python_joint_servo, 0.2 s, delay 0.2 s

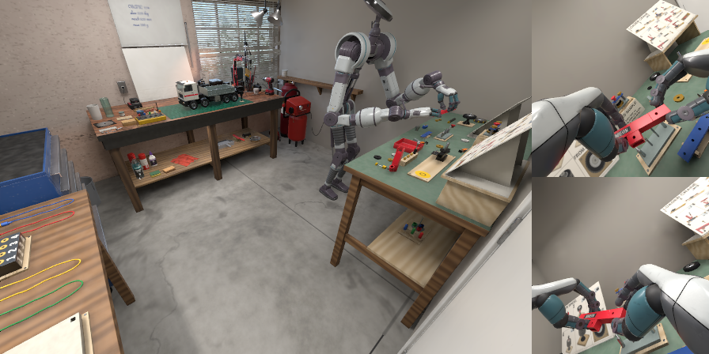R joints 8 9 -16 117 45 -21 33, 615 24 1007, 39 90 -20, 89 -32 33, 25, tips 21 34 153, 30 78 154, 6 81 154. L joints 29 25 -20 128 14 -76 12, 647 132 1028, 37 2 -93, -88 34 -34, 16, tips 21 -39 153, 31 -75 154, 6 -76 154. Torso joints 542. Base. Camera 1091 -1799 1474, -66 51 -55, 61 79 0
right.servo_j([0.146, 0.164, -0.272, 2.036, 0.786, -0.369, 0.579])
right.gripper.move(0.025)
right.move_thumb(0.021, 0.034, 0.153)
right.move_index(0.030, 0.078, 0.154)
right.move_middle(0.006, 0.081, 0.154)
left.servo_j([0.505, 0.435, -0.345, 2.227, 0.250, -1.324, 0.204])
left.gripper.move(0.016)
left.move_thumb(0.021, -0.039, 0.153)
left.move_index(0.031, -0.075, 0.154)
left.move_middle(0.006, -0.076, 0.154)
torso.move(0.542)
base.move(0.000, 0.000, 0.000)

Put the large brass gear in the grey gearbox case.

right.servo_j([0.148, 0.168, -0.276, 2.027, 0.791, -0.360, 0.576])
right.move_thumb(0.022, 0.034, 0.153)
left.servo_j([0.505, 0.435, -0.344, 2.227, 0.253, -1.324, 0.204])
left.gripper.move(0.001)
left.move_thumb(0.025, -0.072, 0.140)
left.move_index(0.030, -0.052, 0.145)
left.move_middle(0.006, -0.064, 0.149)
